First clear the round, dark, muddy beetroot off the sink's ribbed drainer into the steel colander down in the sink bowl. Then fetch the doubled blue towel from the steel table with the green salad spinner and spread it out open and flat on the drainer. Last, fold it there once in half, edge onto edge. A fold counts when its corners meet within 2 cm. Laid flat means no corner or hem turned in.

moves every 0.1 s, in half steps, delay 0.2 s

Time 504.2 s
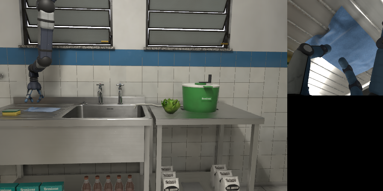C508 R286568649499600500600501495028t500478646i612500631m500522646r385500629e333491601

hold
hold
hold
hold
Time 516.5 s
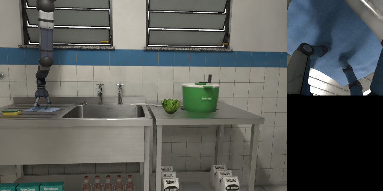C508 R301582649500600500599500489028t500478646i615500629m500522647r389500632e336492600

R500506500t500500501
hold
Rt500499501
hold
Rt500497501m500502501
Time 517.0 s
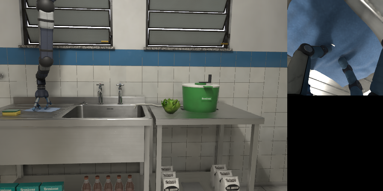C508 R300583650500600500599500489025t500480646i615500629m500521646r389500632e335491600

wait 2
Rt500502501m500498501
R503504499t500503501m500496501
Rt500503501
Rt500504500m500495500
Rt500504500m500495500
Rt500504500
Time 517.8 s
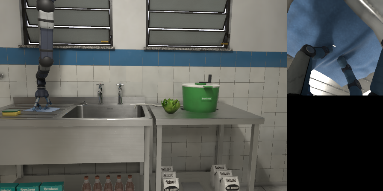C508 R300582650500600500599500489019t500483646i615500629m500518646r389500632e335492600

Rt500504501m500496501
Rt500503501m500496501
R502506496t500503501m500496501
Rt500504500m500495500
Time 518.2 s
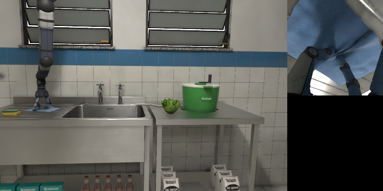C508 R300583650500600500599500489008t500488646i615500629m500512646r389500632e335492600

Rt500504500m500496500
R503506497t500504500m500495500
R503506497t500502499i499500501m500496498
Rt500507497i496500504m500490495r499500499
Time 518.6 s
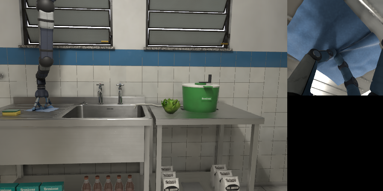C508 R300582650500600501599500489000t500492647i615500629m500508647r389500632e335491600

R503506497t500510494i494500505m500486492r503500503
Rt500510495i494500505r506500505
Ri494500505r507500505
Ri494500505r506500505
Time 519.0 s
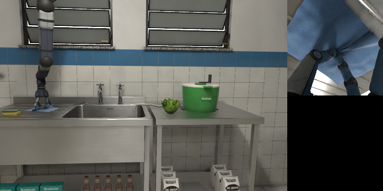C508 R300582650500600500599500489000t500492647i611500633m500507647r391500634e335492600

Ri494500505r505500503
Ri494500504r505500503
Ri496500503r505500503
R501488498i497500502r506500503
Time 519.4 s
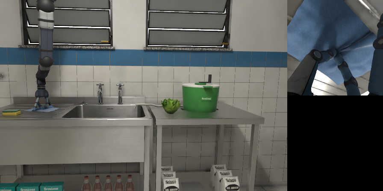C508 R300582650500600500599500489000t500492647i604500638m500507647r398500639e335492600

R503468497i497500502r506500503
R501450498500502500500i499500501
R501444498i499500500r505500502
R500456500r505500502
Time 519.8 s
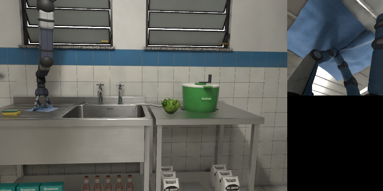C508 R300578650500600500599500489000t500492647i600500641m500507647r405500643e336492599

R500478500
Ri503500498
hold
hold
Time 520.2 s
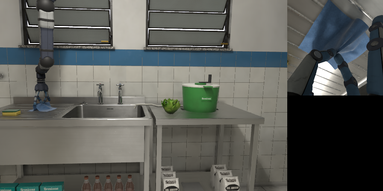C508 R301570649500600500599500488000t500492647i595500643m500507647r409500644e338492596

hold
hold
hold
hold
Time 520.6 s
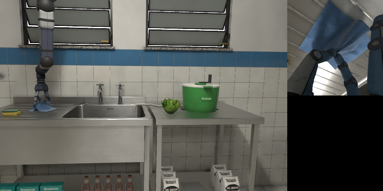C508 R300570649500600500599500488000t500492647i597500642m500507647r410500645e338492596

R504468500507500505500
R509434499510500508500
R518416499502500501500
R528416505492500494500
R553434509492496494500
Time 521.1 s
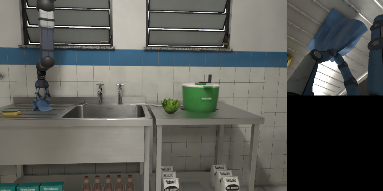C508 R302561649497600504599503488000t500492647i597500642m500507647r410500645e341493592

R576458505495494496500
R594478504497492497500
R597490505499492497500
R599496506501492498500
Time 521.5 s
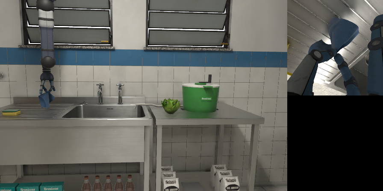C508 R314549650500600500600500491000t500492647i598500642m500507647r410500645e343493591

R599498506501492498500
R599498506499492497500
R597496505499492497500
R597496505501492498500
